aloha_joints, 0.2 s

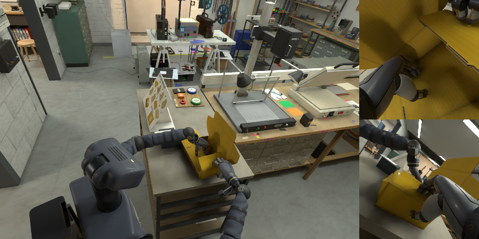R joints 55 18 -45 68 110 -51 -64, 633 44 940, 14 66 -74, 15 73 67, 51, tips 15 14 124, 21 79 126, 4 82 126, -12 80 122, -27 82 110. L joints 57 34 -46 82 48 -72 17, 672 210 878, 0 -1 -100, -97 26 0, 44, tips 15 -17 125, 21 -76 125, 4 -77 125, -12 -77 121, -27 -79 109. Torso joints 630. Base. Camera 12 -384 1860, 47 62 -63, 83 -56 8
[0.998, 0.594, -0.802, 1.424, 0.840, -1.251, 0.305, 0.46, 0.015, -0.017, 0.125, 0.021, -0.076, 0.125, 0.004, -0.077, 0.125, -0.012, -0.077, 0.121, -0.027, -0.079, 0.109, 0.957, 0.306, -0.783, 1.195, 1.927, -0.899, -1.113, 0.53, 0.015, 0.014, 0.124, 0.021, 0.079, 0.126, 0.004, 0.082, 0.126, -0.012, 0.080, 0.122, -0.027, 0.082, 0.110, 0.630, 0.000, 0.000, 0.000]

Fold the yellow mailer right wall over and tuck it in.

[0.984, 0.594, -0.805, 1.421, 0.831, -1.232, 0.308, 0.47, 0.018, -0.017, 0.125, 0.021, -0.076, 0.125, 0.004, -0.076, 0.125, -0.012, -0.078, 0.121, -0.027, -0.079, 0.109, 0.958, 0.301, -0.783, 1.181, 1.929, -0.903, -1.120, 0.52, 0.015, 0.015, 0.124, 0.021, 0.078, 0.126, 0.004, 0.080, 0.126, -0.012, 0.080, 0.122, -0.027, 0.081, 0.110, 0.630, 0.000, 0.000, 0.000]
